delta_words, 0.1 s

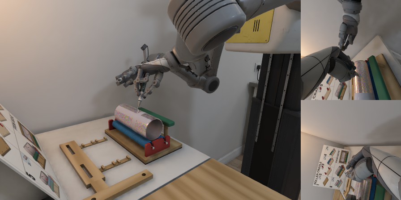R -114 141 776, -23 5 -97, -82 53 22, 4, tips 17 40 134, 26 60 135, 7 60 136, -11 46 60. L -28 183 702, -39 87 -30, 81 17 -55, 1, tips 17 -41 133, 26 -58 135, 6 -59 136, -11 -47 60. Base. Camera 351, 0 28 96, 100 -1 0

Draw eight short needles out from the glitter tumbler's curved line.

R right 0 close 4t496509498i499498500m500493497r500500500 L right 1 down 3 away 2 tipnear 1 tipleft 1 close 1t501492497i498504498m500506497r500500500 B500500500
